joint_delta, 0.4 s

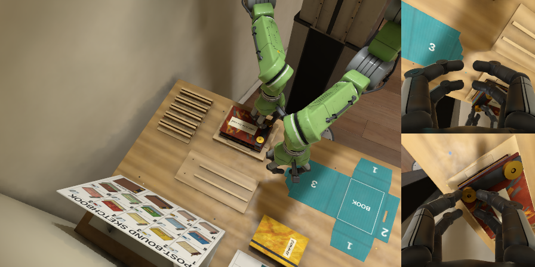R joints -45 -38 58 76 140 118 -157, 290 8 69, 0 0 -100, 95 -31 0, 19, tips 19 -16 147, 18 20 146, -18 17 146, -18 -18 146. L joints -6 -21 43 86 126 139 -100, 416 166 118, 0 0 -100, 61 -79 0, 12, tips 18 14 131, 18 -14 131, -18 -14 131, -18 14 131. Torso joints 848. Base. Camera 779 252 1014, -28 -36 -89, -66 75 -9

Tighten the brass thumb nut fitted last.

R496505490508497507582503t500498500i500502500m500492501r500507501 L500500500500500500500499t500500500i500500500m500500500r500500500 B500500500
